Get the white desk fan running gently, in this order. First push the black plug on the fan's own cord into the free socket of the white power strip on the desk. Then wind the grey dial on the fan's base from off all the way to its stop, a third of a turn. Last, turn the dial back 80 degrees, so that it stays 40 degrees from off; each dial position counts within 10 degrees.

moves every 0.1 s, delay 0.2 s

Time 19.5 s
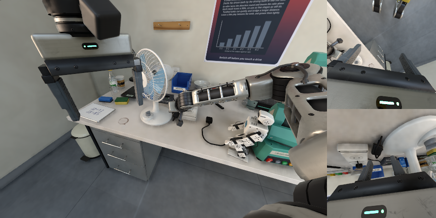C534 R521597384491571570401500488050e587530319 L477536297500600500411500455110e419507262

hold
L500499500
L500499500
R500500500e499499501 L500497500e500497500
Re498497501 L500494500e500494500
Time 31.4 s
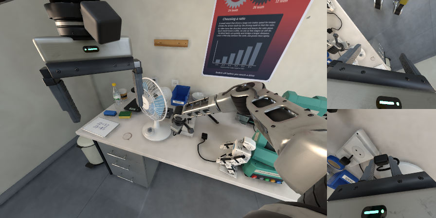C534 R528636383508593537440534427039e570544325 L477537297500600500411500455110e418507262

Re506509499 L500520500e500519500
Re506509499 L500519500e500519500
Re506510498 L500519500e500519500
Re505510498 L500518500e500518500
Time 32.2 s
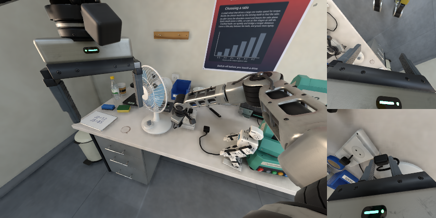C534 R528620383508593537440534427039e575536324 L477537297500600500411500455110e418507262

L500503499
L500501499
hold
hold
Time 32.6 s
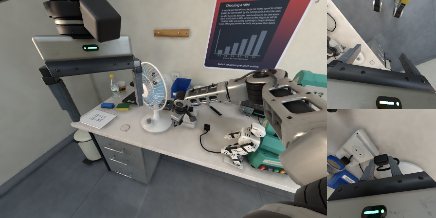C534 R528617384508593537440534427039e576535324 L477536297500600500411500455110e418507262

R502498500499499501500
R504495501499498503500
R505493501499496504500
R506492502499496504500
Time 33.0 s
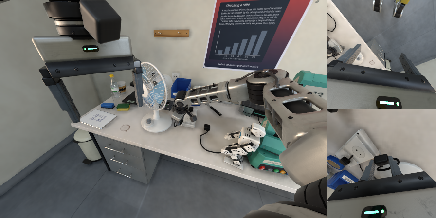C534 R529616384506593536441533426039e577535324 L477537297500600500411500455110e418507262

R505493502498496505500
R505494503498495506500
R506496504499495506500
R507497505499494507500
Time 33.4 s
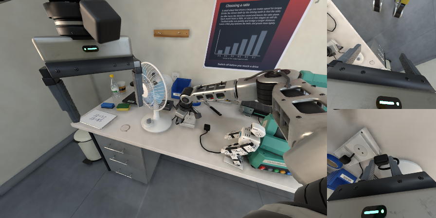C534 R531614385497594534443527422039e582534322 L477537297500600500411500455110e418507262

R509498505499494508500
R510499505499493509500
R510499506499493510500
R510499507499493510500
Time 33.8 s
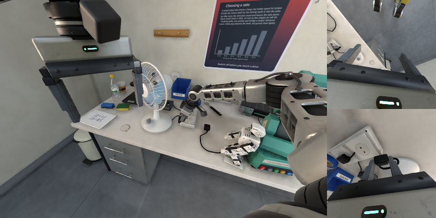C534 R535613387484593532448519417039e587536319 L477537297500600500411500455110e418507262

R510498509499493510500
R511497510500493511500
R512497509500494510500
R512499509500495509500
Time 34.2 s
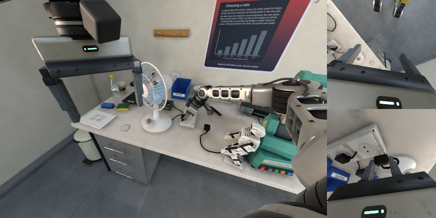C534 R539612390467590528455510412039e592539317 L477537297500600500411500455110e418507262

R510501509500495508500
R509502509500495507500
R508501508500495506500
R508501508500496506500
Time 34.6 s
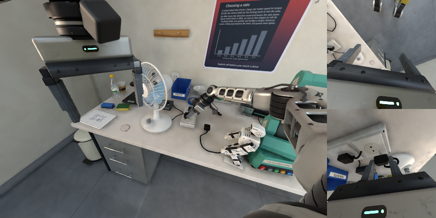C534 R543612394453585524461504408039e592543316 L477537297500600500411500455110e418507262

R508501508500496506500
R508502507500497505500
R506502506500497504500
R504502505500498503500
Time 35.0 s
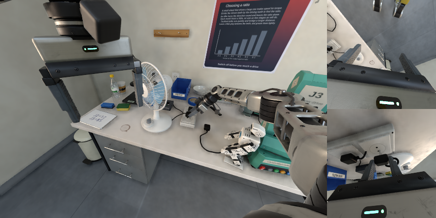C534 R546613398444580521466501406039e588548318 L477537297500600500411500455110e418507262

R502501502500499502500
hold
R501499500
hold
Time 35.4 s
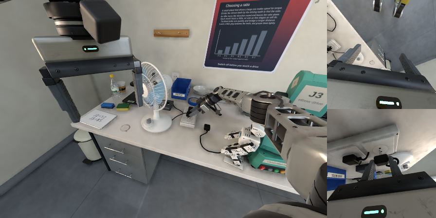C534 R548614400440578519469500405039e583551320 L477537297500600500411500455110e418507262

hold
R500500498500500501500
hold
R501501498500500501500
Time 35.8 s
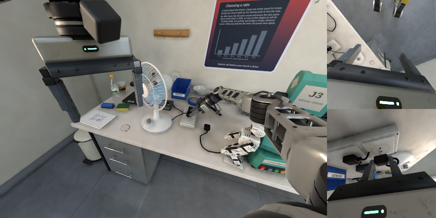C534 R548614400440578519469500405039e583551320 L477537297500600500411500455110e418507262

R501502499
R500502499
hold
R500501500
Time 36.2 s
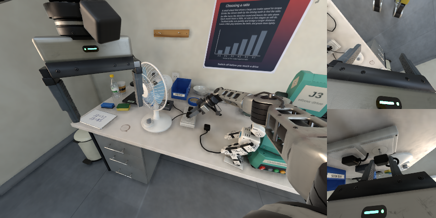C534 R548615399439577519469499405039e584552319 L477537297500600500411500455110e418507262

R501501500
R500501500
R500501500
R500502499
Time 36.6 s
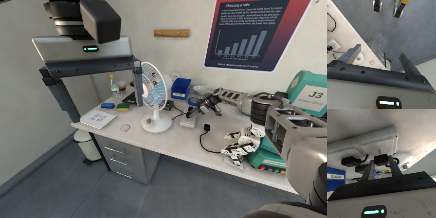C534 R548615399439577519469499405039e584552319 L477537297500600500411500455110e418507262

R500502499
hold
hold
R500502498
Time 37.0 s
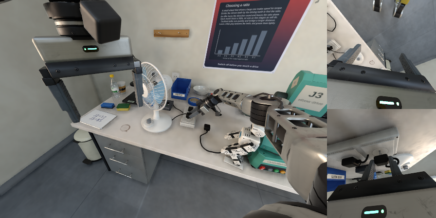C534 R548616399439577520468500405039e584553319 L477537297500600500411500455110e418507262

R500503498
R500504498
R500506498
R500507498
R500508498
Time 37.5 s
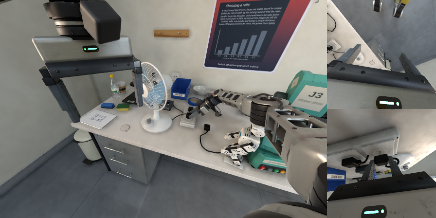C534 R548617399439576520468500405039e584553319 L477537297500600500411500455110e418507262

R500509498
R501507498
R501507498
R501509498
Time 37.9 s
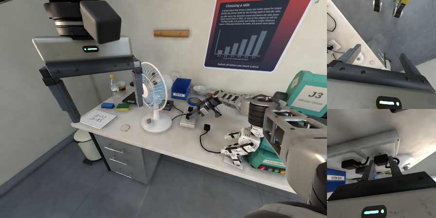C534 R548618399439576520468500405039e583554319 L477537297500600500411500455110e418507262

R500509498
R500510498
hold
R500510498
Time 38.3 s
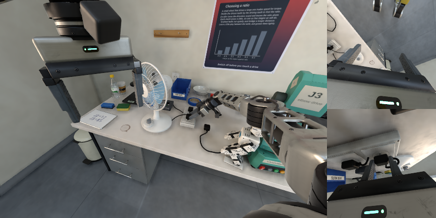C534 R548619400438576521468500405039e582555320 L477537297500600500411500455110e418507263

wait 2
R499509499498499497500
R498507499498499496500
R498508499
R498510499
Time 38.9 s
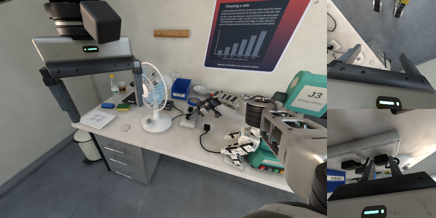C534 R548619400439576520469500405039e581555320 L477537297500600500411500455110e418507263

R498511499
hold
R498512499
R498513499
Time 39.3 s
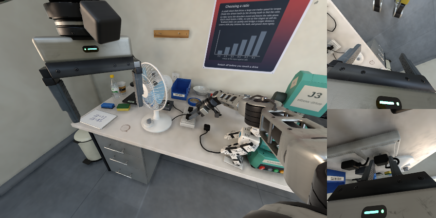C534 R548619400439577520469500405039e581555321 L477537297500600500411500455110e418507263

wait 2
R498513499
R498514499
R498515499
R498515500
R498513500
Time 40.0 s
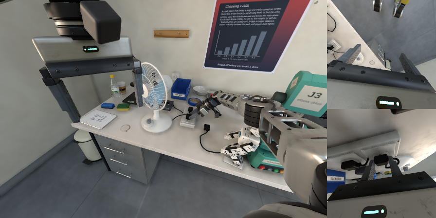C534 R548619400439577520469500405039e580555321 L477537297500600500411500455110e418507263

R498513500
R499514499
hold
hold
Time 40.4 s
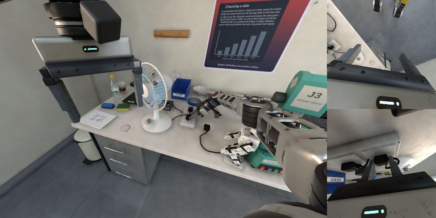C534 R548620400439577519469499405039e579556321 L477536297500600500411500455110e418507263

hold
R499511499
R499509499499500498500
R499507499499500499500
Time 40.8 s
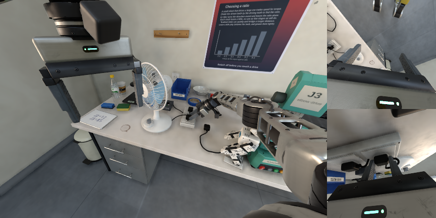C534 R548620400438576520469499405039e579556321 L477537297500600500411500455110e418507263

R499504499
R499502499
R499501499499500500500
R500499498
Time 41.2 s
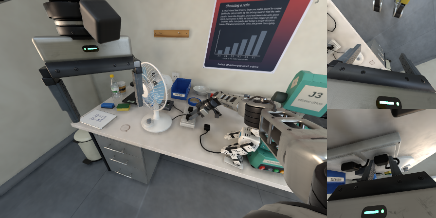C534 R548620399439576520469499405039e580556320 L477537297500600500411500455110e418507262

R500498498
hold
hold
R500499498500500500506
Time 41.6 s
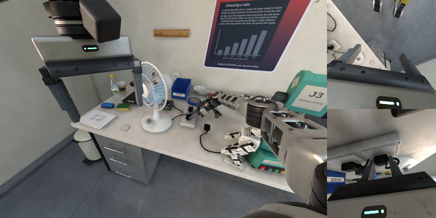C534 R548620399439576520469499405039e582555319 L477536297500600500411500455110e418507262

R500500498500500500514
R500501498499499500511
R501500500
R502495500
